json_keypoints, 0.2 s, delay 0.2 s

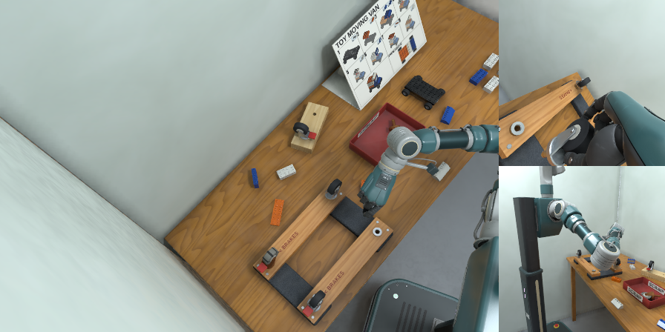R 348 -194 197, 24 15 -96, 3 99 16, 31, tips 17 16 124, 15 79 125, 6 46 63, -10 43 56, -22 41 51. Base. Camera 358 271 1413, 28 -34 -90, -91 -38 -14
{"arm": {"points": [319.9, -212.3, 312.0, 347.7, -219.4, 192.7, 348.9, -169.3, 200.8], "thumb": [16.7, 16.4, 124.4], "index": [15.1, 78.8, 125.4], "middle": [6.0, 45.5, 62.6], "ring": [-9.9, 42.7, 55.9], "little": [-21.8, 41.4, 51.1]}, "base": [0.0, 0.0, 0.000]}

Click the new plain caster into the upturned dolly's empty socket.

{"arm": {"points": [287.2, -177.2, 277.2, 313.9, -170.5, 159.1, 307.8, -136.0, 165.0], "thumb": [18.7, 53.3, 113.4], "index": [19.6, 42.6, 114.3], "middle": [6.0, 45.6, 62.6], "ring": [-10.0, 42.6, 55.8], "little": [-21.1, 40.5, 51.8]}, "base": [0.0, -0.1, 0.000]}
